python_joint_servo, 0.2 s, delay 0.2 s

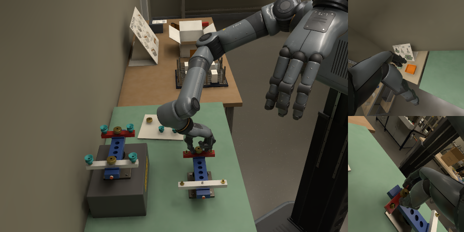R joints 49 46 -58 86 97 -103 -123, 479 -193 111, 0 2 -100, -99 17 1, 31, tips 17 23 124, 26 71 124, 6 71 124, -13 40 66. L joints 112 79 -77 90 -93 90 -129, 573 218 588, 0 1 -100, -95 -31 0, 96, tips 17 13 122, 29 -106 123, 6 -107 125, -18 -107 121. Torso joints 814. Base. Camera 982 519 875, -40 -71 -58, -85 52 -4
right.servo_j([0.850, 0.797, -1.016, 1.505, 1.699, -1.804, -2.148])
right.gripper.move(0.031)
right.move_thumb(0.017, 0.023, 0.124)
right.move_index(0.026, 0.071, 0.124)
right.move_middle(0.006, 0.071, 0.124)
right.move_ring(-0.013, 0.040, 0.066)
left.servo_j([1.954, 1.381, -1.337, 1.563, -1.631, 1.577, -2.247])
left.gripper.move(0.096)
left.move_thumb(0.017, 0.013, 0.122)
left.move_index(0.029, -0.106, 0.123)
left.move_middle(0.006, -0.107, 0.125)
left.move_ring(-0.018, -0.107, 0.121)
torso.move(0.814)
base.move(0.000, 0.000, 0.000)

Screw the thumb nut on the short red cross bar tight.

right.servo_j([0.876, 0.785, -1.048, 1.496, 1.690, -1.828, -2.197])
right.move_ring(-0.013, 0.040, 0.067)
left.servo_j([1.954, 1.381, -1.337, 1.561, -1.630, 1.577, -2.249])
